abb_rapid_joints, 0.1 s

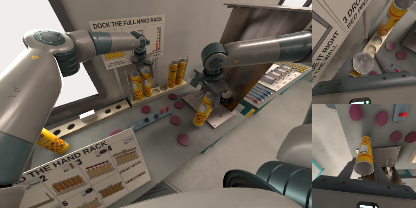R joints 120 57 -116 133 -87 99 -22, 452 -380 231, 2 -37 -93, 100 6 0, 62. L joints 104 -1 -112 55 -74 61 24, 801 -91 212, 29 -18 -94, -51 -86 0, 82. Torso joints 699. Base. Camera 135 -19 624, 66 -14 -74, -21 -98 0
T_ROB_R: MoveAbsJ [119.9,57.4,-116.0,132.7,-87.2,99.5,-22.4], vmax, fine, tool0;
T_ROB_R: g_MoveTo 62.2;
T_ROB_L: MoveAbsJ [103.5,-1.1,-111.9,55.4,-74.2,61.4,23.8], vmax, fine, tool0;
T_ROB_L: g_MoveTo 81.6;
Set_torso [699.3];
Set_base [0.0,0.0,0.0];

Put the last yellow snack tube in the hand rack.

T_ROB_R: MoveAbsJ [124.0,54.5,-113.6,127.8,-82.7,101.9,-29.1], vmax, fine, tool0;
T_ROB_R: g_MoveTo 52.7;
T_ROB_L: MoveAbsJ [107.7,1.1,-110.6,59.4,-72.8,64.2,24.9], vmax, fine, tool0;
Set_torso [700.2];
